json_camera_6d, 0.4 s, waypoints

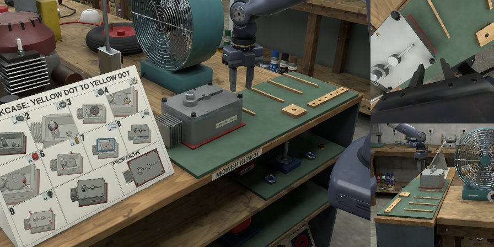R 167 -113 1272, 0 88 48, 93 -18 33, 42. Base. Camera 653, 0 -88 -48
{"arm": {"position": [0.167, -0.113, 1.272], "rotation": [-0.377, -0.442, 0.814, 0.926, -0.183, 0.330], "gripper": 0.042}, "base": [0.000, 0.000, 0.000]}

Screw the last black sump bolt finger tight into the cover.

{"arm": {"position": [0.166, -0.160, 1.245], "rotation": [-0.377, -0.444, 0.813, 0.926, -0.177, 0.333], "gripper": 0.088}, "base": [0.000, 0.000, 0.000]}
